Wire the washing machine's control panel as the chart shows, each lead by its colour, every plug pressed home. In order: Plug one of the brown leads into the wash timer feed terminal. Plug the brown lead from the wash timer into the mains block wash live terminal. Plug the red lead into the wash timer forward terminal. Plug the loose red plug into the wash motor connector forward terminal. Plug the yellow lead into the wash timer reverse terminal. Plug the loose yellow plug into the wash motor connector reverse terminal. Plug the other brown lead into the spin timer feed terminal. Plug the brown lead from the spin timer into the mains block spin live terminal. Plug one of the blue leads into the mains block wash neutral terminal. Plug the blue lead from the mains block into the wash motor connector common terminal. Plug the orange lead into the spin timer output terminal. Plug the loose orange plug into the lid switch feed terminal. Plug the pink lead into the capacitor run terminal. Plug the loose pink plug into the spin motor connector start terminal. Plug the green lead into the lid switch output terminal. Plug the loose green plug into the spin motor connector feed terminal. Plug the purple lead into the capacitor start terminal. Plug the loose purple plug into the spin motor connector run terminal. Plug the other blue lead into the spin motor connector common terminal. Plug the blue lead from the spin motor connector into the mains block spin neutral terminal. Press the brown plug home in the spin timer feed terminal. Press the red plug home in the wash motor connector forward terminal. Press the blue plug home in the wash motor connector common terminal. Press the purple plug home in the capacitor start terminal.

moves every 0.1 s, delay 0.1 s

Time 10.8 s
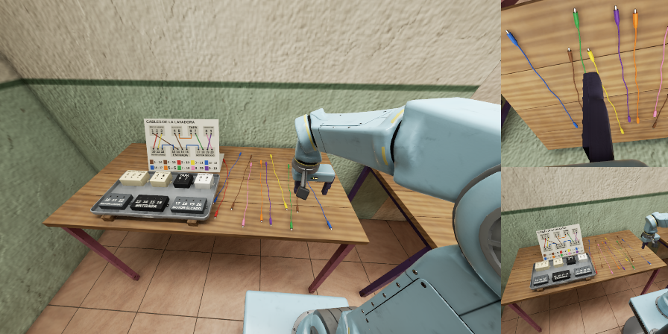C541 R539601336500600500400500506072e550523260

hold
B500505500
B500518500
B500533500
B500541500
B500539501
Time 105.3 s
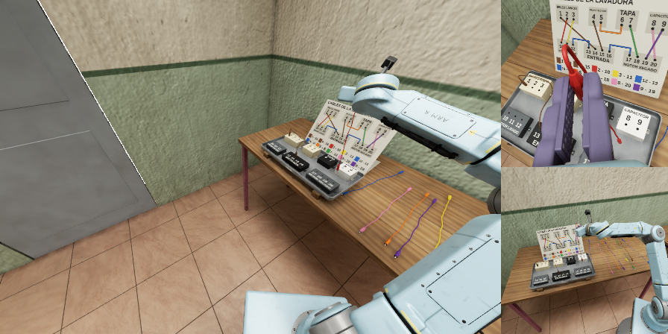C541 R600551401543528586590500456009e620558290

hold
hold
hold
hold
hold
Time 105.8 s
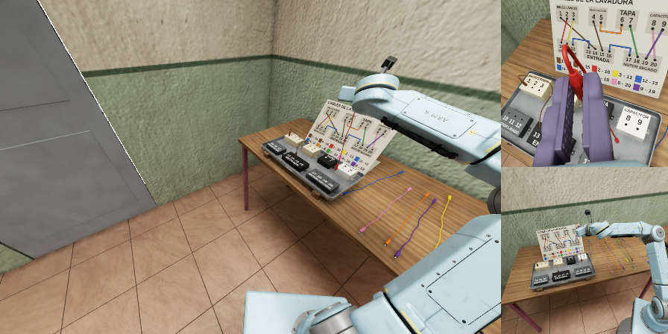C541 R600551401543528586590500456009e620558290

hold
hold
hold
hold
hold
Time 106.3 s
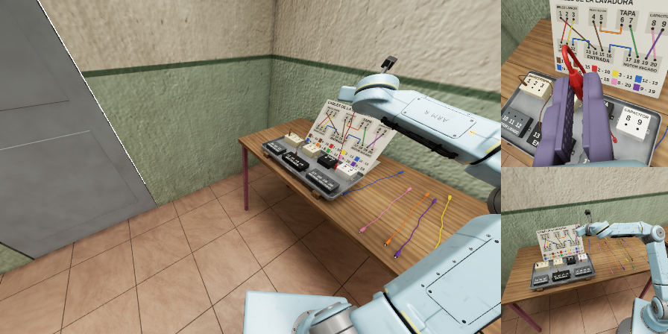C541 R600551401543528586590500456009e620558290

hold
hold
hold
hold
hold
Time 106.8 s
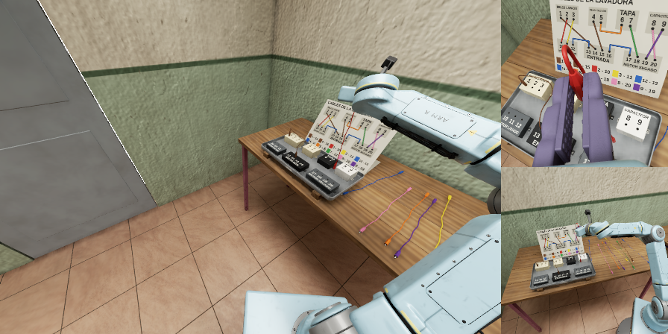C541 R600551401543528586590500456009e620558290

hold
hold
hold
hold
hold
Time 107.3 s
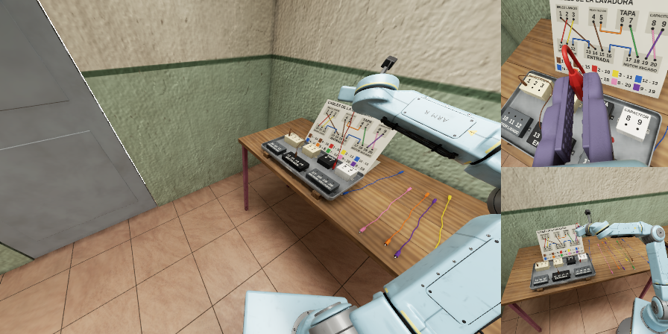C541 R600551401543528586590500456009e620558290

hold
hold
hold
R501503501
R501507501
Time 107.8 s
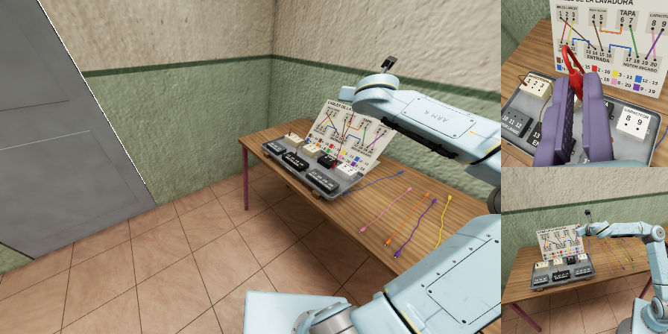C541 R600551401543528586590500456009e620558290

R501511501
R500513501e506507502
R499514502
R498515503
R497513503
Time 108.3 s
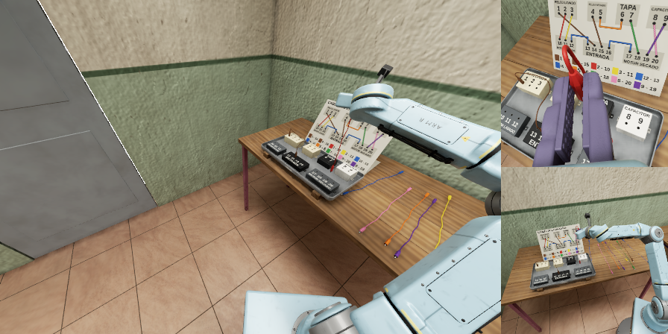C541 R600557402543528586590500456009e622560291

R497513505
R496514508
R493515511e500508513
R492516514
R491516515
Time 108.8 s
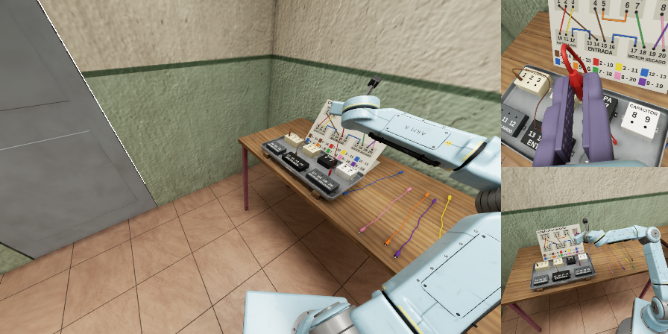C541 R598564406543528586590500456009e622563295

R491516516
R491517517
R489520521e495513524
R486522525e493516529
R486524529e491517531
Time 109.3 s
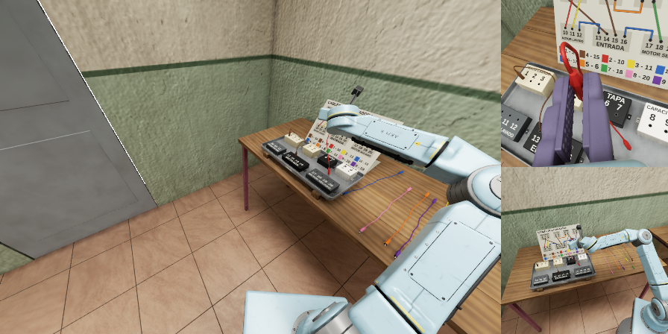C541 R593574415543528586590500456009e619567306

R485524529e489517530
R486524528e488518529
R486524529e488520528
R486523529501499500500
R486521529501498500500
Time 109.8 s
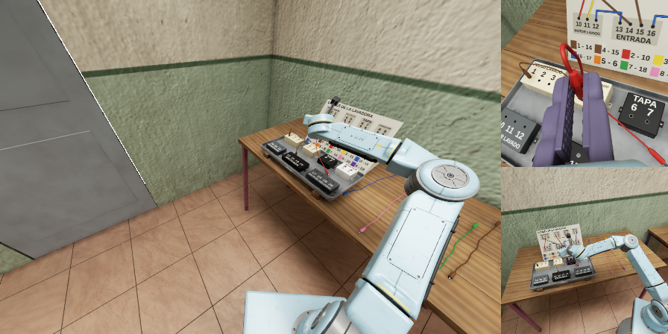C541 R585587431543528586590500455009e613577322

R487519530500497500500
R488519532500496500500
R489519533500495500500e486524522
R489520533500495500500e485525522
R489520532500495500500e483522520
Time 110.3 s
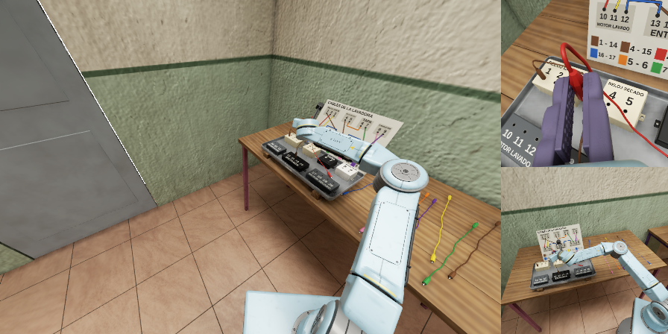C541 R578598448538528588592500461009e605588336

R489519532500495500500e481520520
R489519532501496500500e479520519
R490518531501496500500e477519518
R493518528e477518516
R497517524e478517514
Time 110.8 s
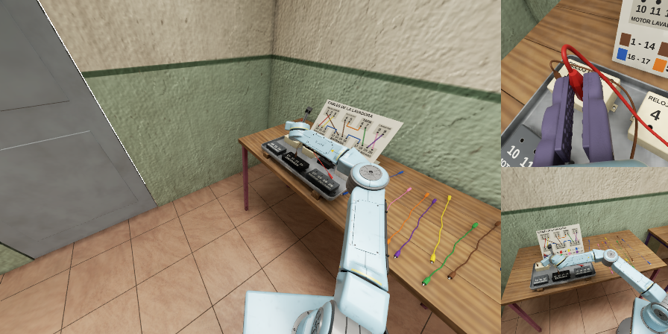C541 R572609466531527591595500468009e593599346

R498517522
R499517522
R499517522
R499517520
R500516514
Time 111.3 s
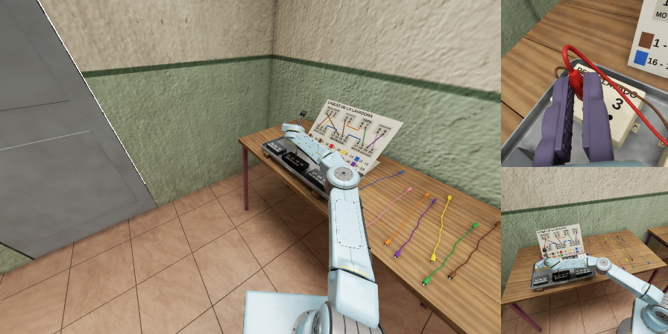C541 R571618478530527591595500468009e579608354

R500514506
R501513503
R500514502
R500513502
R501511501
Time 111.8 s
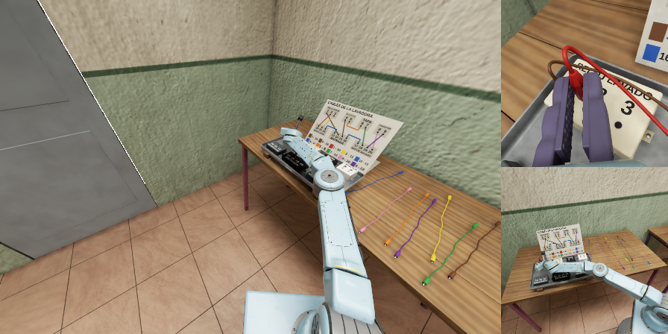C541 R571627483530527591595500469009e573614356

R500510502
R500508502
R500504501
hold
hold
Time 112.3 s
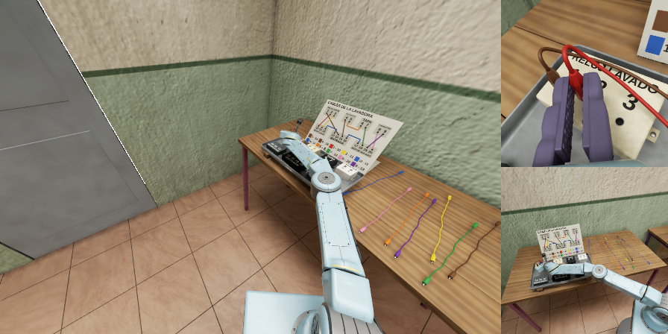C541 R571631484530527591595500469009e572617357

hold
hold
hold
hold
hold
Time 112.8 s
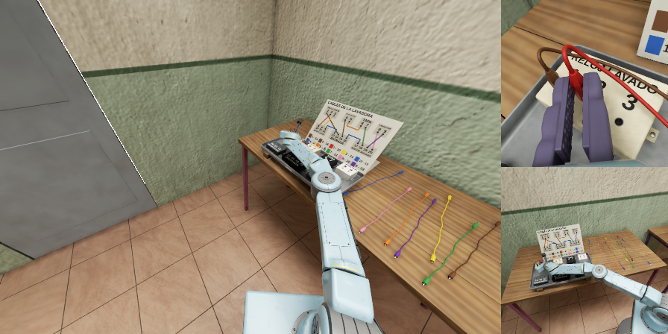C541 R571631484530527591595500469009e572617357

hold
hold
hold
hold
hold
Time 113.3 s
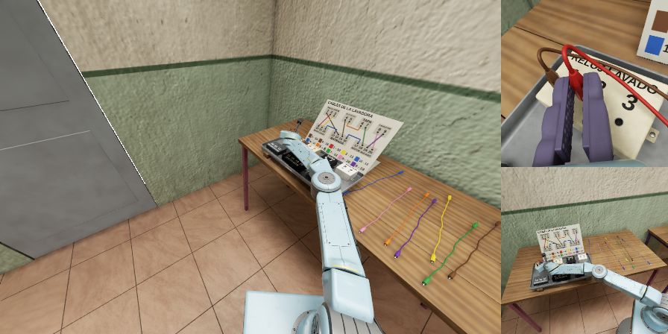C541 R571631484530527591595500469009e572617357

hold
hold
hold
hold
R500502499
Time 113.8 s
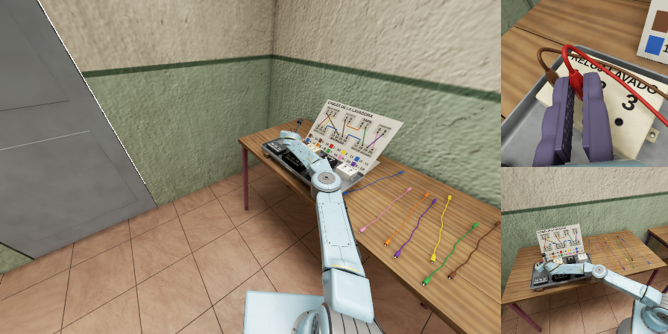C541 R571631484530527591595500469009e572617357

R499504499
R500505499
R500504499
R501504500
R500505500
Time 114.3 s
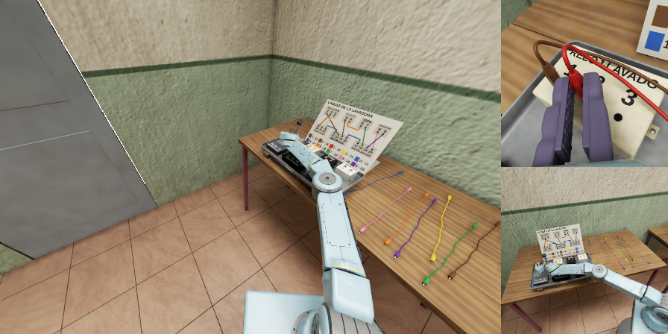C541 R571633483530527591595500469009e573617357

hold
hold
hold
R500504500
R500506500
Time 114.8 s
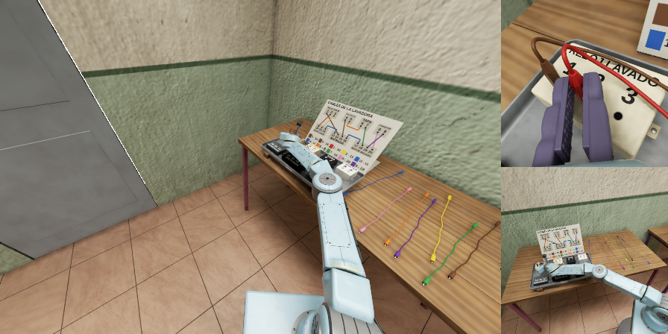C541 R571634483530527592595500469009e573618357

R500507500
R500508500
R500509500
R500511500
R500510500
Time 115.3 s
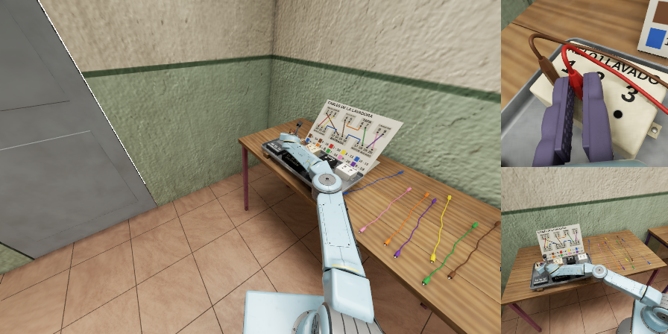C541 R571635483530526592595500469009e573619357

R500510500
hold
hold
R500508500
R500505500
